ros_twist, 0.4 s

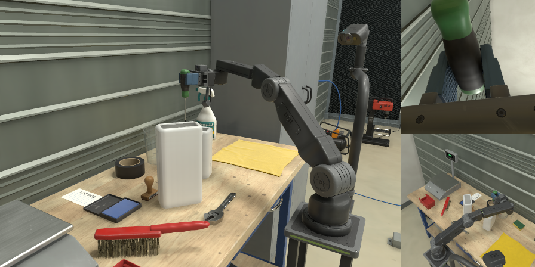R 546 -100 372, 29 96 5, -96 29 0, 29. Camera -98 863 520, 49 -82 -29, -86 -52 1

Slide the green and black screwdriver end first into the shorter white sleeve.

twist: {linear: {x: 0.004, y: 0.000, z: -0.068}, angular: {x: 0.00, y: 0.02, z: 0.01}}
gripper: {position: 0.000}
